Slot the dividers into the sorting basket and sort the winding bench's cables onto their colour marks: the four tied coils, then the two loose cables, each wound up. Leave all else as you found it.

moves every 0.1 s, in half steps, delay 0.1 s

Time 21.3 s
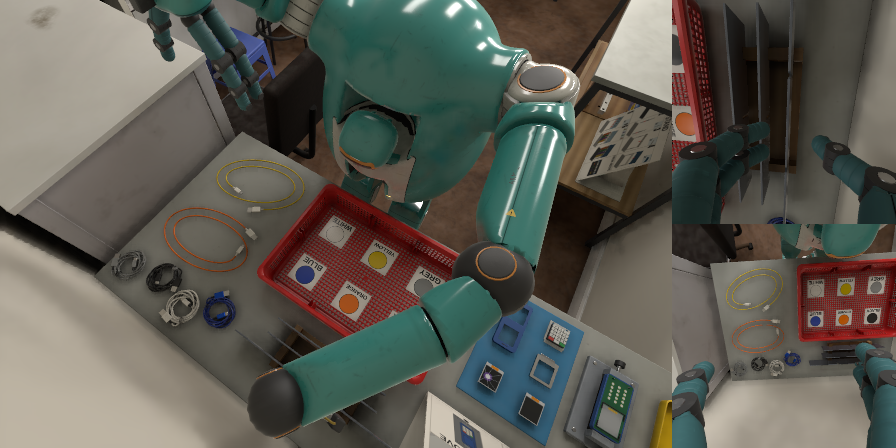C563 R457579347500600500582500442126t500425646i512574647m488574647e423556403 L483676255507599509442511419036t500533646i512480647m488480647e545606283

Lt500496499i500505499m500504499
Lt500487495i500512496m500512496
Lt500497499i500502499m500502499
Lt500489497i500506498m500507498
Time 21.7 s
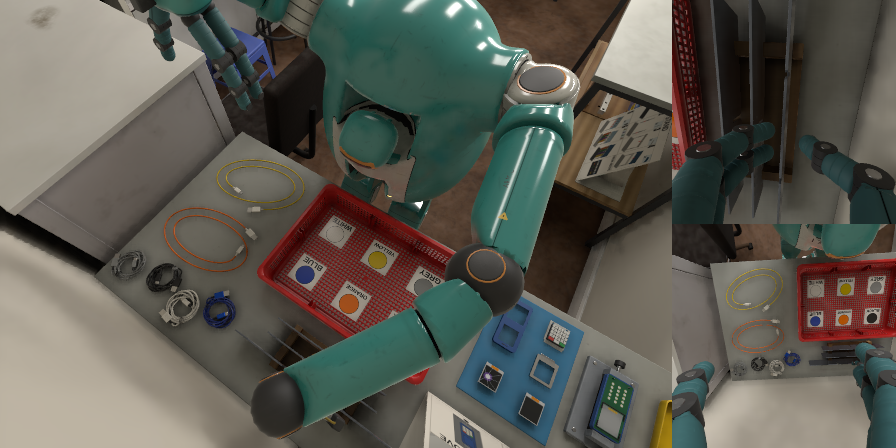C563 R457579347500600500582500442126t500425646i512574647m488574647e423556403 L483680255506599509443511418020t500522645i512485646m488485646e545608284

Lt500502502i500494502m500495502
L500502500t500501502
L500504500
hold
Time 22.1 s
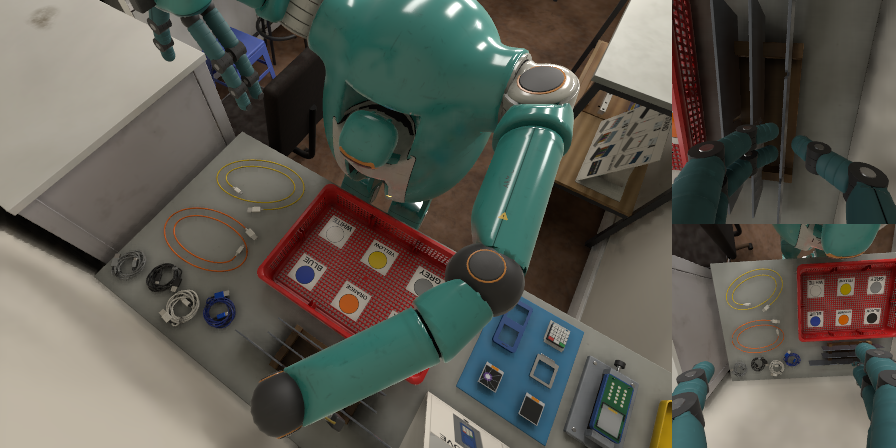C563 R457579347500600500582500442126t500425646i512574647m488574647e423556403 L483680255506599509443510418016t500518645i512484646m488485646e545608284

hold
Lm500499500
hold
L501506502t500497499i500502499m500502499
L500516503t500493497i500505498m500506498
L500524503t500497499i500502499m500502499
